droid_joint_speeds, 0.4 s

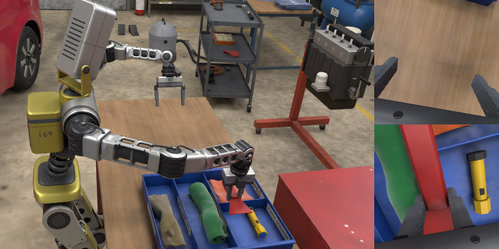R joints 88 36 -97 57 96 -81 -67, 576 -288 129, 0 6 -100, 100 -5 0, 31. L joints 102 61 -97 93 118 -81 -61, 461 253 249, -1 -42 -91, -100 3 0, 107. Torso joints 435. Base. Camera -9 -1439 1130, 27 83 -49, 96 -27 7

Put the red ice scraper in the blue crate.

[-0.21, -0.18, 0.09, -0.83, 0.01, 0.06, -0.65, 0.77, 0.05, 0.03, 0.03, 0.00, 0.00, -0.07, 0.02, 0.00, 0.000, 0.000, 0.000, 0.000]
